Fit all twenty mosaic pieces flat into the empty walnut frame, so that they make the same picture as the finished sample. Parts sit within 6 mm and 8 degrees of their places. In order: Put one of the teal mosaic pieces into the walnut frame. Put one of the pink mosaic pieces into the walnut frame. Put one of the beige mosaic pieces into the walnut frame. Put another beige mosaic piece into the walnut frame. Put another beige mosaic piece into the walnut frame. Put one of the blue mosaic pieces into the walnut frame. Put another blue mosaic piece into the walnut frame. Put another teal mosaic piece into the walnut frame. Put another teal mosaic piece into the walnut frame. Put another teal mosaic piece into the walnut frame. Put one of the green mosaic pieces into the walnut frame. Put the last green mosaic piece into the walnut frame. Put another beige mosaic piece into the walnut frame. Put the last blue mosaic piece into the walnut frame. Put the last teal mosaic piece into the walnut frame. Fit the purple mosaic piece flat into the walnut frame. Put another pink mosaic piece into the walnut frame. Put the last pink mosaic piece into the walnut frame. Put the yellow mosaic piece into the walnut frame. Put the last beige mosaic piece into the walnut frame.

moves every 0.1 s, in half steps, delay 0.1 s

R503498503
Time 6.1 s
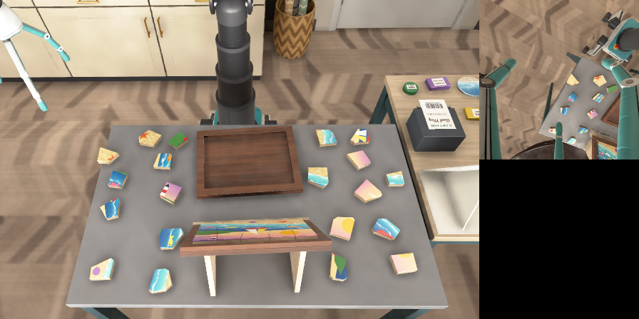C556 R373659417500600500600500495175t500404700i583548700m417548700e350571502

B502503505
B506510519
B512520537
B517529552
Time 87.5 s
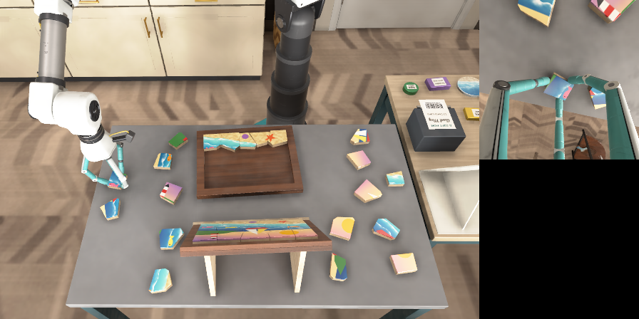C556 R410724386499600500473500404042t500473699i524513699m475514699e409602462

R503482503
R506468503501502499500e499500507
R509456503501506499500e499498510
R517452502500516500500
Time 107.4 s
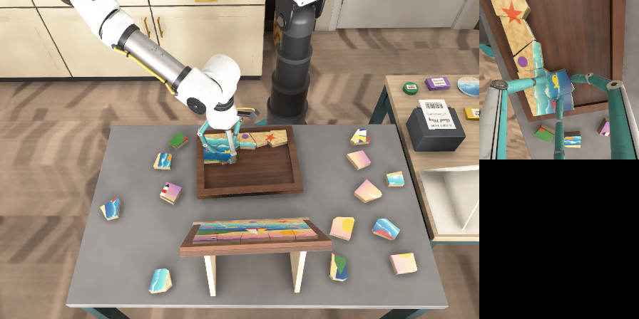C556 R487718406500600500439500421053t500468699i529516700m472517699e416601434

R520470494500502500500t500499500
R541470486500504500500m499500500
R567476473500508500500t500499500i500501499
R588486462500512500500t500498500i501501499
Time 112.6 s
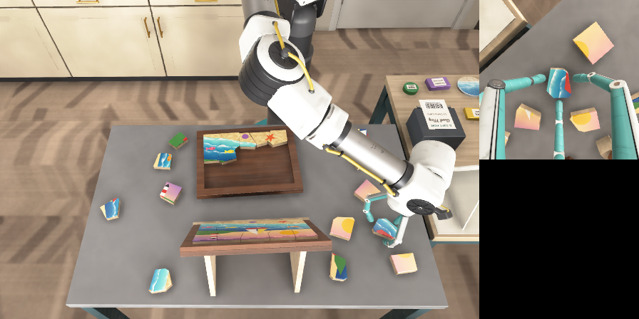C556 R590724349500600501408500460058t500465699i531518699m469517699e514616378

Rt500505500i496498500
Rt500505500i496498500m504498500
Ri496498500
Rt500503500i497498500m504498500
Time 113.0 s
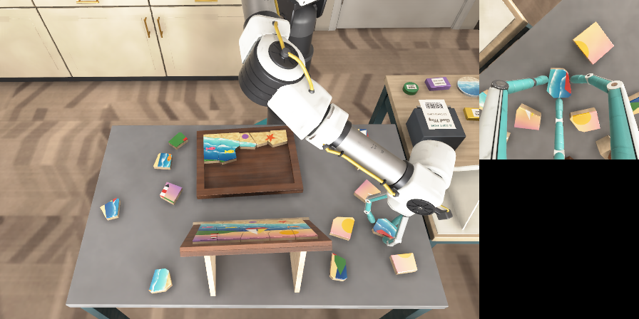C556 R590724349500600501408500460047t500471699i526515699m474515699e514616378

Rt500503499i496497499m503498499
Rt500505499i494496499m506497499
hold
Rt500505499i493495498m506496499
hold
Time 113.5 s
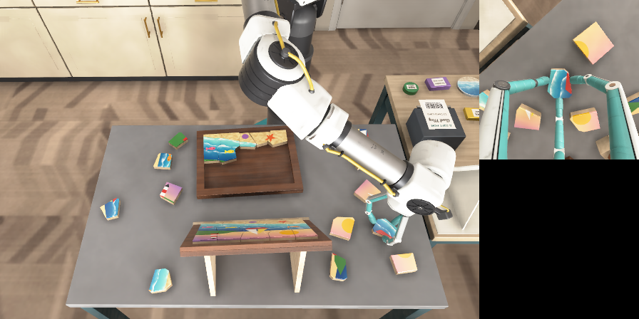C556 R590724349500600501408500460043t500472699i525515699m476514699e514616378

Rt500505499
Rm506497499
hold
R502492504
R500482503
R499468504
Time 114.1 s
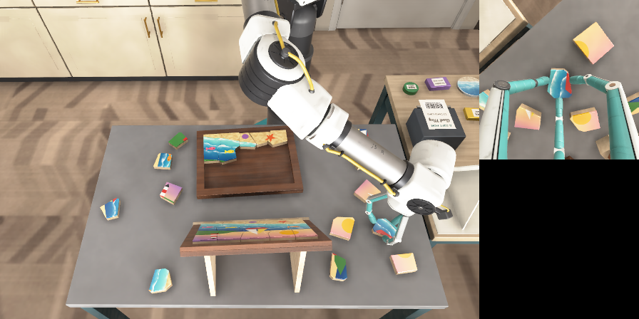C556 R591723349500600501408500460043t500472699i525515699m476514699e513615378

R496456507500498500500
R485450516500494500500
R468450531500490500500
R450456547500486500500
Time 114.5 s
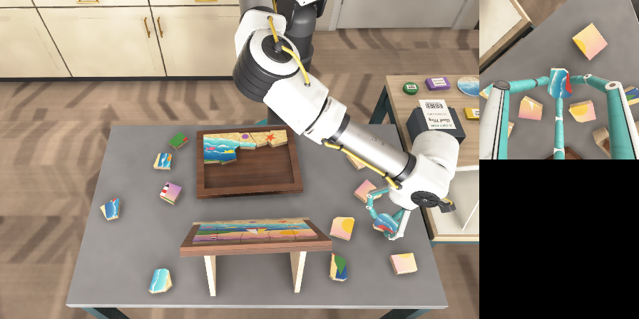C556 R587714352500600500410500457043t500472699i525515699m476514699e508610377

R432468563501482501500
R423482573501480501500
R417492579501478501500e410480508
R416496580500476500500
